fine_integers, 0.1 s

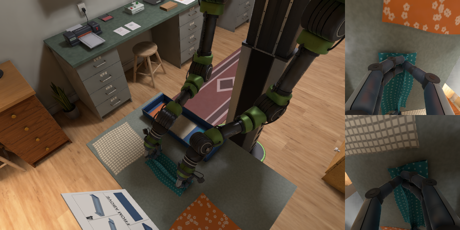R 626 -119 39, 18 -2 -98, -98 10 -18, 0, tips 0 -8 146, 12 5 147, -12 4 147. L 623 89 40, 19 1 -98, 98 2 19, 0, tips 0 8 145, 12 -4 146, -12 -4 146. Base. Camera 866 350 950, -41 -49 -77, -71 70 -7
62614,-11890,3945,-20171,22404,-2078,0,0,-838,14563,1152,461,14656,-1152,433,14680,62299,8899,3995,21023,21434,2080,0,0,807,14520,1151,-437,14618,-1151,-435,14646,0,0,0

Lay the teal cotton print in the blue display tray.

62157,-11838,3361,-20345,22600,-1661,48,0,-43,14248,1151,-128,14404,-1152,-127,14452,61852,8940,3415,21158,21575,1778,15,0,88,14142,1151,117,14373,-1151,248,14369,13,-2,0
